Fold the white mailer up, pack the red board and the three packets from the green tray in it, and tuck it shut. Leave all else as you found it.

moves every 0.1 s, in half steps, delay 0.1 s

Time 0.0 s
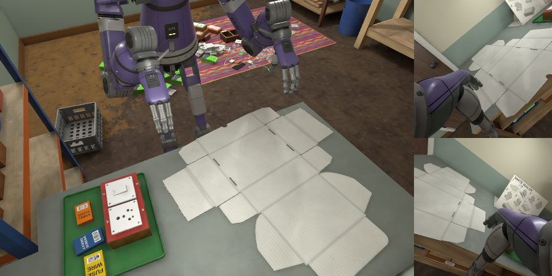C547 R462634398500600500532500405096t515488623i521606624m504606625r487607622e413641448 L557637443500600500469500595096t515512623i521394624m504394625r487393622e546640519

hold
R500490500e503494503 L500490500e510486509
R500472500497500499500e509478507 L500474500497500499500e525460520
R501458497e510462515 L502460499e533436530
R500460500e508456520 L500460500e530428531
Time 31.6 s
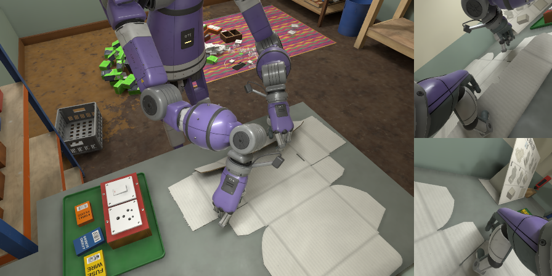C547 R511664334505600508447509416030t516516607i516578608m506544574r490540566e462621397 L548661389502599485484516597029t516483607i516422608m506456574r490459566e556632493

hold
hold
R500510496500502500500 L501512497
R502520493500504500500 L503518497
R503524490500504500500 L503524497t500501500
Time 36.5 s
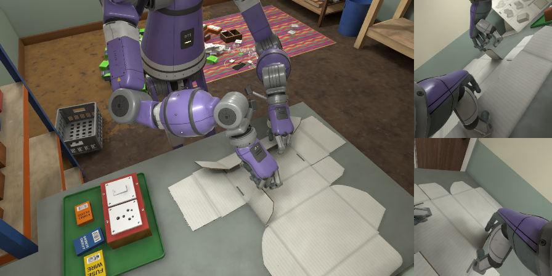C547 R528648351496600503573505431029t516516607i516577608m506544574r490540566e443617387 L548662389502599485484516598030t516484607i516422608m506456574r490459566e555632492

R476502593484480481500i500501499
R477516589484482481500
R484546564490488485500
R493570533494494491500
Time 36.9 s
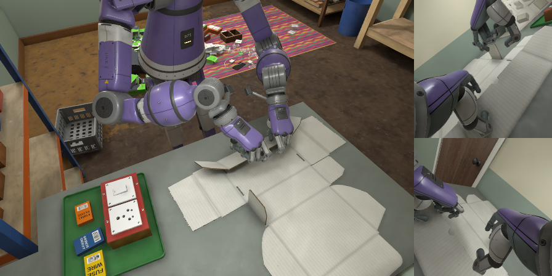C547 R524649369510599492581487443030t516516607i516578607m506544574r490540566e428623394 L548662389502599485484516598029t515483607i516422608m506456574r490459566e555632492

R501562508 Lt500502501
R503536497 L504516500
R503526492 L507504497500504500500t501502501
R504520494 L510492492500506500500
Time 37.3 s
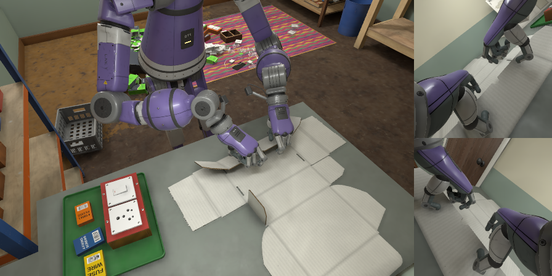C547 R523660370513599491582484444030t516516607i516578607m506544574r490540566e424627400 L548662388502599485485515598031t517485607i516422608m506456574r490459566e556632492

R503512497 L513480489498508501500
L513466489498506501500t499499500
Rt499501500 L514444492502500499500
L519426493504490500500t500498499
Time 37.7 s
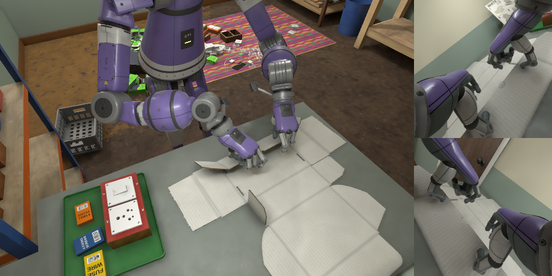C547 R524660370512599491582485444030t516516607i516578607m506544574r490540566e424627400 L551654387502599485488515598031t516485607i516422608m506456574r490459566e560629489

L541442490509468505500t500499499
L567474484514446509500
L579490482518436508500
L585492482518432508500e496482435
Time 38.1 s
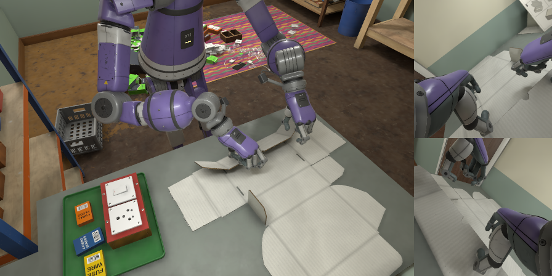C547 R524660370512599491582485444029t516516607i516578607m506544574r490540566e424627400 L563646384500600494455505589029t516483607i516422608m506456574r490459566e559627478

L578500485514434508500
L575508488511432506500
L568520488509430505500
L564528488507430506500
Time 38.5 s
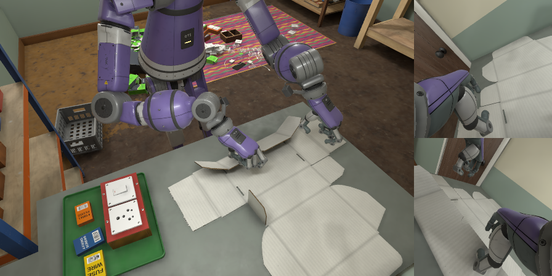C547 R524660370512599491582485444029t516516607i516578607m506544574r490540566e424627400 L579647382495600502418495557029t516483607i516422608m506456574r490459566e557623466

L558538488504430505500e499472453
L551546488503430503500e499470453
L539562491502430499500e478478450
L522574491502434499500
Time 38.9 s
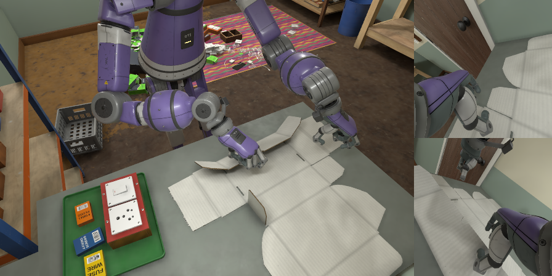C547 R524660370512599491582485444029t516516607i516578607m506544574r490540566e424627400 L589656380491600500401491508029t516483607i516422608m506456574r490459566e555618455

L508552493499458498500
L502522495499486498500
hold
hold
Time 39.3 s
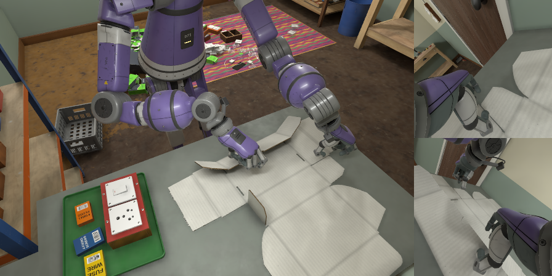C547 R524660370512599491582485444029t516516607i516578607m506544574r490540566e424627400 L590663379491600499401491490029t516483607i516422608m506456574r490459566e551616451

hold
hold
L500502500
Rt500501499
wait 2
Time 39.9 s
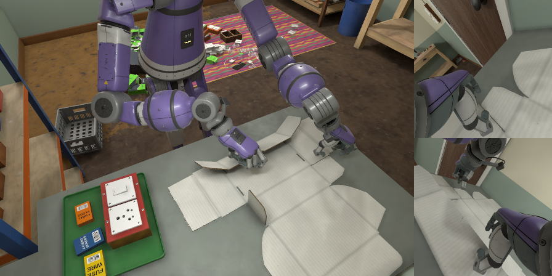C547 R523661370512599491582485444029t516517607i516578607m506544574r490540566e424627400 L590663379492600499401491490029t516483607i516422608m506456574r490459566e551617451

hold
R503516497 L502512499
R503520497 L504522499
R503520497 L503528497
Rt500499500 L503526497
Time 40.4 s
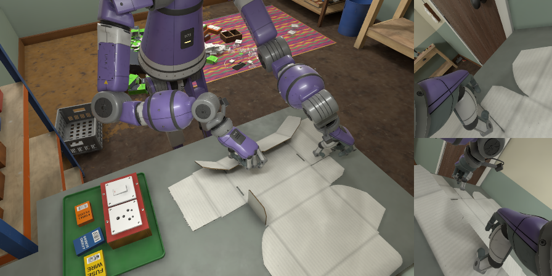C547 R523661370512599491582485444028t516518606i516578607m506544574r490540566e424627400 L590666379491600499401491490029t516483607i516422608m506456574r490459566e551617451

L501526497
L499524498
L496516495
Rt501498500 L492506490
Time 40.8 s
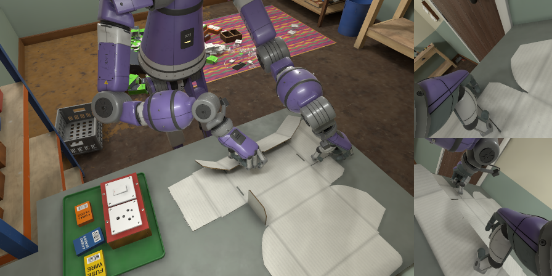C547 R524661370512599491582485444028t515517606i516578607m506544574r490540566e424627400 L590670379492600499401491490029t516483607i516422607m506456574r490459566e550617451

Rt501498501 L487506490
L487504488i500501501
L487504488
L487504488
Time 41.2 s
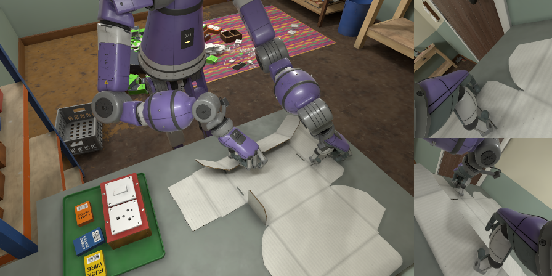C547 R524661370512599491582485444029t515517607i516578607m506544574r490540566e424627400 L588670378492600499401492489031t516483607i516419607m506456574r490459566e549617449

Rt502498500 L487500488i501505500
L489492489i501507500
Rt503498500 L491482488498502507500i501510499
L491472488498504512500i502512498
